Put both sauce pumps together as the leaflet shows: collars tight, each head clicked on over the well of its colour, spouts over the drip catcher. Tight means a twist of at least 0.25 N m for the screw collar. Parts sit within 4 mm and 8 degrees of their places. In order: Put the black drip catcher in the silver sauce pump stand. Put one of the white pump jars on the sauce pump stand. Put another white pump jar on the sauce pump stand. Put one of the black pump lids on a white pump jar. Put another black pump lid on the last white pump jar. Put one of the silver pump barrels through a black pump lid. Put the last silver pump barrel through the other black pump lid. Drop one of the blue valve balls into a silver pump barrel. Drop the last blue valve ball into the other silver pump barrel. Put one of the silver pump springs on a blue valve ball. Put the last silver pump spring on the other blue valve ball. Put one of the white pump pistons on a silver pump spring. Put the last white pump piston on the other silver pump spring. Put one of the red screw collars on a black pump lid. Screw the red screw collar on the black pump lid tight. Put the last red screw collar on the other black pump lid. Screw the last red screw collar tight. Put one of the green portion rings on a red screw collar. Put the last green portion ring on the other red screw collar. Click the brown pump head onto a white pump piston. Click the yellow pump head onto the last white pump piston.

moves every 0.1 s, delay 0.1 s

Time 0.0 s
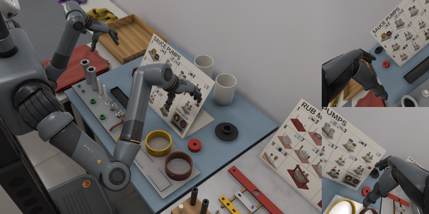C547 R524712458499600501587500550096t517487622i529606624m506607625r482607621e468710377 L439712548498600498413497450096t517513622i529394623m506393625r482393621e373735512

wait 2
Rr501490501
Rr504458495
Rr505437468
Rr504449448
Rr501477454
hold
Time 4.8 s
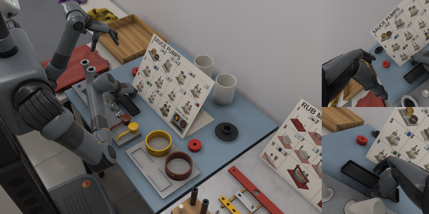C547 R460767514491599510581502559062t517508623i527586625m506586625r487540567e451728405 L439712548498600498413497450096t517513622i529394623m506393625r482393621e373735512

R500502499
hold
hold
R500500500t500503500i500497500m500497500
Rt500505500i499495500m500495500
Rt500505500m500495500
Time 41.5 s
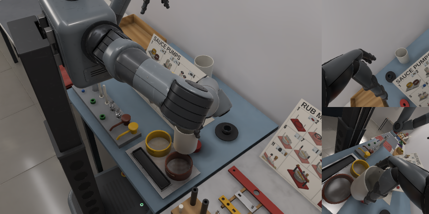C547 R526725437499600499427500568093t516492623i529603624m506599625r483596621e519617365 L497674566498600498412497452096t517513622i529394623m506393625r482393621e432698531

R468501509500495500500i500482504m499484499e502501502
R469500510500495501500i500483503m499484499
R478499508501496500500i500483503m499484499e498507498
R487500504i500483503m499484499e494511495
R492500502500499501500i500482504m499484500e493512493
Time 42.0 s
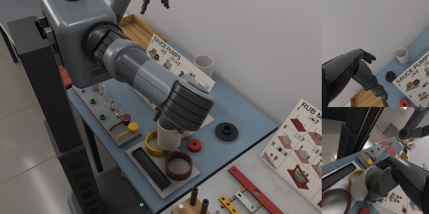C547 R512725441499600499421500562093t516491623i529603624m506598625r483596621e518619364 L497674566498600498412497452096t517513622i529394623m506393625r482393621e432698531

R490501505500497501500i500482504m499484500e490522490
R489501506501496501500i500482504m499484500e483532487
R493500502501499500500i500483503m499484499e472536483
R493499504501499500500i500483503m499484499e463547483
R491499507501498500500i500483503m499484499e453564488
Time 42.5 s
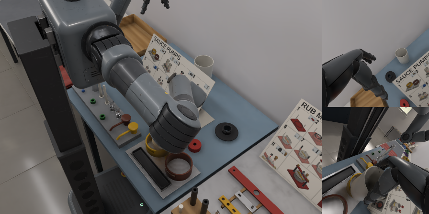C547 R508726443498600500419498559093t516491623i529603625m506598626r483596621e507637357 L497674566498600498412497452096t517513622i529394623m506393625r482393621e432698531

R494500503500500499500i500482504m499484499e440571495
R498500497499501498500t503536503i500482503m499484499e430572507
R497500499i500483503m498484499e427573524
R494500501499500499500i500483503m498484499e428569541
R494500503i500483504m498485500e439555549
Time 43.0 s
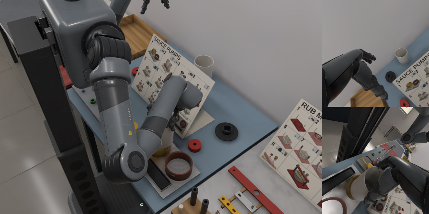C547 R505726444499600501419499558092t516491623i529603625m506598625r483596621e478667360 L497674565498600498412497452096t517513622i529394623m506393625r482393621e432698531

R493500504499499500500i500483504m498485500e451541551
R494500504i500483503m498485499e467526541
R497499503499499500500i500484503m498484499
Rt503535503i500484503m498483499
Ri500485503m498482499
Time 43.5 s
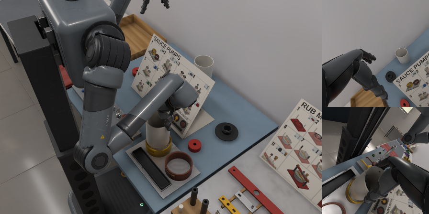C547 R502726444499600499419500558090t517493624i529601625m506599625r483596621e455686380 L497674566498600498412497452096t517513622i529394623m506393625r482393621e432698531

Ri500485503m498482499
Ri500484503m498482499
Ri500484503m498482499
R499499502i500484503m498482499e497502505
Ri500484503m498482499
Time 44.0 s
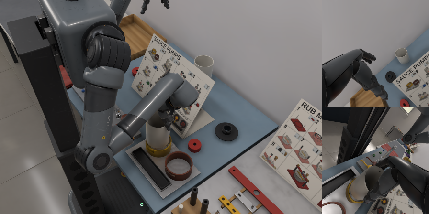C547 R502726444499600499418500558090t517494624i529601625m506599625r483596621e456686380 L497674566498600498412497452096t517513622i529394623m506393625r482393621e432698531

Ri500484503m498481499
Rt502534502i501485503m498481499
Ri501485503m498481499
R500500500t501534502i501485503m498481499
R500501499500500499500i501484503m498481499
R500502499501500498500t501533502i501484503m498481499
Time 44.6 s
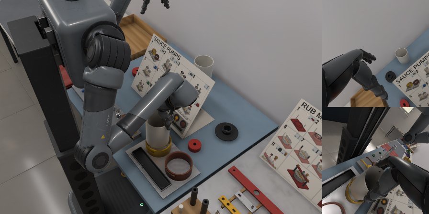C547 R502726445499600499418500558089t517494624i529601625m506600625r483596621e455686381 L497674566498600498412497452096t517513622i529394623m506393625r482393621e432698531

R500503498i501484503m498481499e493499500
R500503497501500499500i501484503m498481499
R500502498501500499500i501485503m498481499
Ri501485503m498481499
Ri501485503m498481499
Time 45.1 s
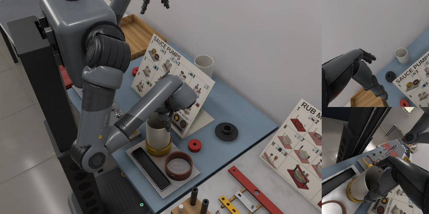C547 R502727444501600501418501558089t517494624i529601625m506600625r483596621e453686381 L497674566498600498412497452096t517513622i529394623m506393625r482393621e432698531

Ri501484503m498481499
Ri501484503m498481499
Ri501484503m498481499
R499500499i501485503m498481499
Ri501485503m498481499
R500500499t501532502i501485503m498480499
Ri501485503m498480499
Ri501484503m498480499
Ri501485503m498480499
Ri501485503m498480499
R500500501i501485503m498480499e504498495
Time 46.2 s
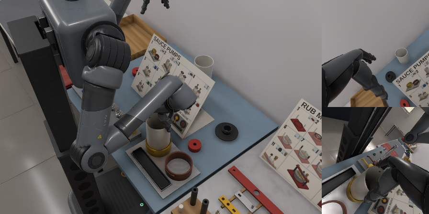C547 R502728443502600501418501558089t517494624i529601625m506600625r483596621e453685380 L497674566498600498412497452096t517513622i529394623m506393625r482393621e432698531

R500502501i501485503m498480499e507497492
R501503501i501485503m498480499e508496491
R500504501i501485503m498480499
R500506501i501485503m498480499e506495492
R499508500i501485503m498480499e507495490
